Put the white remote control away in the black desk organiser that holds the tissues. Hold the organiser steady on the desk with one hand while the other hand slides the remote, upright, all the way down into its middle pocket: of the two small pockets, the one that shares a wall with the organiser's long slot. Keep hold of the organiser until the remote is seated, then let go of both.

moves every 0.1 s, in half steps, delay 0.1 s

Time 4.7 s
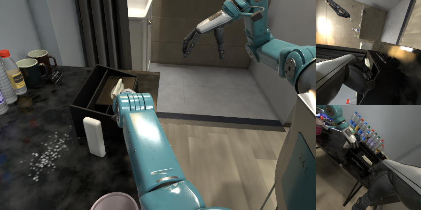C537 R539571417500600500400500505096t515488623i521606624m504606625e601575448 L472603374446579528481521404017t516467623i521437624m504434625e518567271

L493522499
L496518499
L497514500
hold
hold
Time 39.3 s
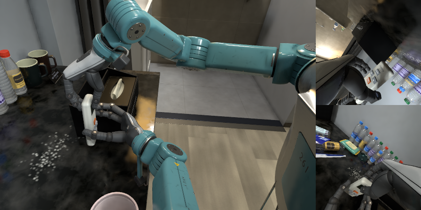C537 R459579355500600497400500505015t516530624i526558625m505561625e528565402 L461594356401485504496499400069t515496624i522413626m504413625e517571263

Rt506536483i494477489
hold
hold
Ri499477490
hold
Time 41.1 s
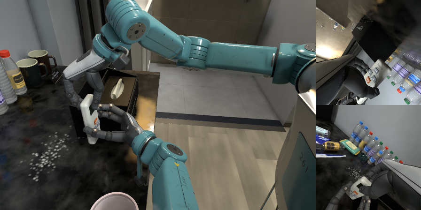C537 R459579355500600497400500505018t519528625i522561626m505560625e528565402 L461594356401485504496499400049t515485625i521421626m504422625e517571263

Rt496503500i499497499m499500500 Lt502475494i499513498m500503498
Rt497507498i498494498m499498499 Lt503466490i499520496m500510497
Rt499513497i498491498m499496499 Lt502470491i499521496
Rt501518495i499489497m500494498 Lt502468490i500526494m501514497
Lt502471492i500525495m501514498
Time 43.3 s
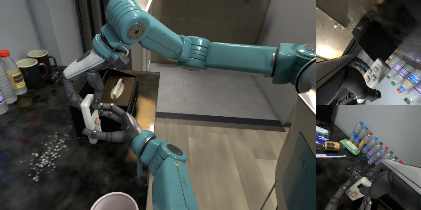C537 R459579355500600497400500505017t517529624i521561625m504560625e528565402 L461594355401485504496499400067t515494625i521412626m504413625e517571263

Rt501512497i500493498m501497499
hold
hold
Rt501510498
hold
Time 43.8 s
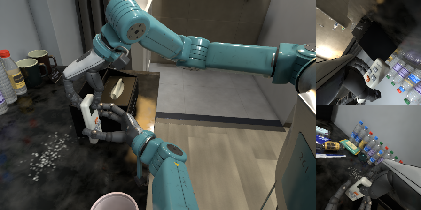C537 R459579355500600497400500505016t517529624i521561626m504561625e528565402 L461594356401485504496499400066t515494625i521413626m504413625e517571263

hold
Rt501509498i499494498
Rt501507498i500495498
Rt501506498m500498499
Ri500496499
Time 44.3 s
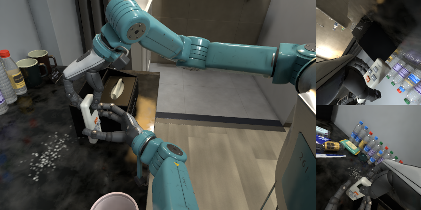C537 R459579355500600497400500505017t518529625i521561626m504561625e528565402 L461594356401485504496499400066t515494625i521413626m504413625e517571263

Rt500507498i499495499
Rt500511497i499493498m500497499
Rt501513497i499491498m500496499
hold
Rt501512497
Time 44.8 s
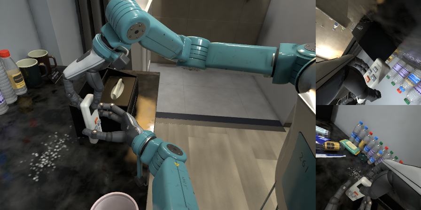C537 R459579355500600497400500505017t518529624i521561626m504560625e528565402 L461594356401485504496499400066t515494625i521413626m504413625e517571263

Rt500509498i500493498m500497499
Rt500507498i500494498m500498499
Rt500505499i500496498
Rt500504499m500499499
Rt499504499i500497499
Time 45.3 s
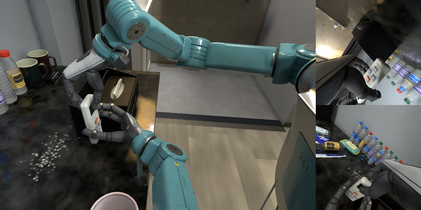C537 R459579355500600497400500505017t518529625i521561626m504560625e528565402 L461594356401485504496499400066t515494625i521413626m504413625e517571263

Rt500505499
Rt500508498i500495499m500498499
Rt501510498i500494498m500497499
hold
Rt501509498
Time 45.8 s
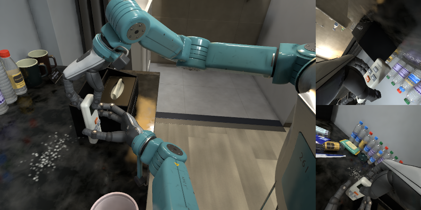C537 R459579355500600497400500505017t517529625i521561626m504561625e528565402 L461594356401485504496499400066t515494625i521413626m504413625e517571263

Rt500508498
hold
Rt500507498i500495499
L503500500
L510500501
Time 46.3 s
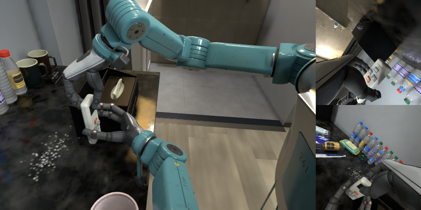C537 R459579355500600497400500505017t517529625i521561625m504561625e528565402 L461594356401485504496499400066t515494625i521413626m504413625e517571263

L517500499
Rm500498499 L524498500
L528498499
L530498500
Rt501507498 L528500499
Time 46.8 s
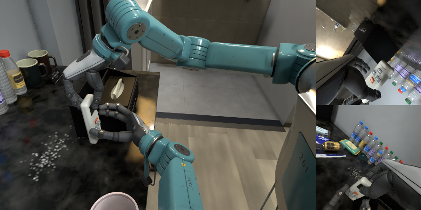C537 R459579355500600497400500505017t517529625i522561626m504561625e528565402 L466593355401485504496499400066t515494625i521413626m504413625e517571262

L524500500
Rt501508498m500497499 L518500501e500494503
Rt501509498i499494498 L510500501
Rt501510498 L504498501
hold
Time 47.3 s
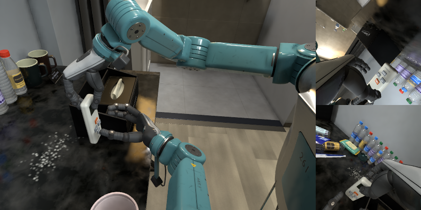C537 R459579355500600497400500505017t518529624i522561626m504560625e528565402 L471593355401485504496499400066t515494625i521413626m504413625e517571262

hold
R500496500t501509498 L501500501501500496500t500497500i500503500m500504500
R500492500t501508498i500495498 L506498503501502493500t500491500i500508500m500510500
R500486500t500507498m500498499 L510496504501504487500t500489500i500511500m500512500
R499482501t500506498i500496499 L515494508501504482500t500489500i500511500m500512500
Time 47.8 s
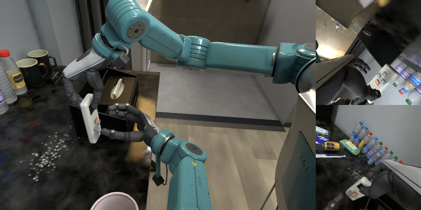C537 R459579355500600497400500505017t518529625i521561626m504560625e528565402 L472593356401487504496499400064t515493625i521414626m504414625e517571262

R499476501t500507498i500495499 L515492514500504476500t500490500i500512500m500512500
R497472503t500509498i499494499m500497499 L514492518502506472500t500490500i500511500m500505500
R496468504499498501500t501511498i499492498m500496499 L512490522503508470500t500492500i500506500m500505500
R495468506t501511497 L511490524503508467500t500496500i500504500m500503500
R495470512499498499500i500493498m500497499 L508492527503508467500t500498499i500503499m500502499e498468509
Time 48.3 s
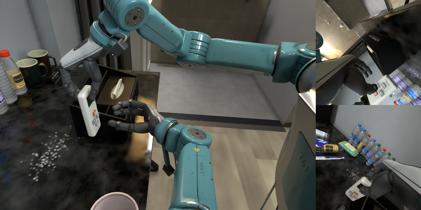C537 R458572355500600497400500504016t518529625i521561626m504560625e527561401 L475592360401509509491502400030t516476625i521432626m504430625e517566262

R495472514499496499500t500508498i500495498m500498499e500478503 L503492527503508467500t500491498i499508498m500504499
R494474519t500506499i500496499m500499499e503480508 L500494530503508467500t500499500i499500500m500501500
R495478523t499505499e503484508 L498498528503508467500i500498501
R497484527500498500500i500496499e505490513 L494502524503508467500
R497486530t499505499 L491504522501508466500
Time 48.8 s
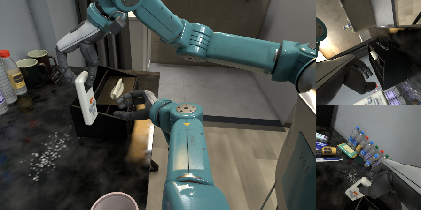C537 R457565360500600496400500502017t518529625i521562626m504561625e527556402 L477592367409538517485508401022t515471624i521435625m504434625e516558265

R496490531497498500500i500497499 L490508520500508467500e502484515
R497492533497498500500t499504499 L487514518501508469500e502496513
R499496531499496499500 L486520512503508467500e502500510
R499498531 L486520509503508467500e503494511
R500500533500498500500t500505499 L487522505503506467500e503490514
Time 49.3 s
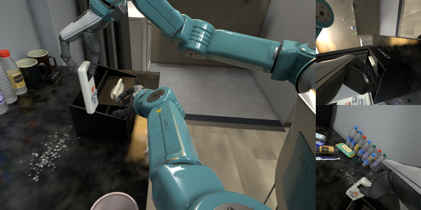C537 R456563368500600494400500500018t517528625i521561626m504561625e529555406 L474596373426563523482514403024t515473624i521434626m504434625e517555268

R500502533500498500500t501506498i500496499 L487524502503506467500e503498514
R500502533t501507498 L486524501503506473500e502514513
R501500531500498500500 L489524501502504483500
R501502531499498499500t501509498i500494498m500497499 L494526500501502490500
R500504530t501510498i499493498 L494524500
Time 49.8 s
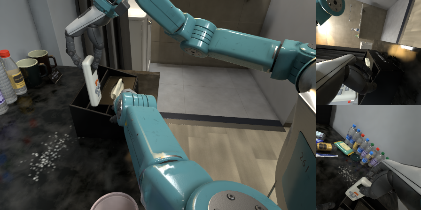C537 R456563376501600494400501498017t517529624i521561626m504561625e531556411 L471603374445578528481521404024t515473624i521434626m504434625e518557272

R500504524t501511498m500496499 L494522500e500528503
R501502520 L497518500e501528501
R502500515t501510498 L497512500e501522501
R502500510t501507498i500495498m501498499 L497506500e501516501
Rt500506498i500496499 L500506500
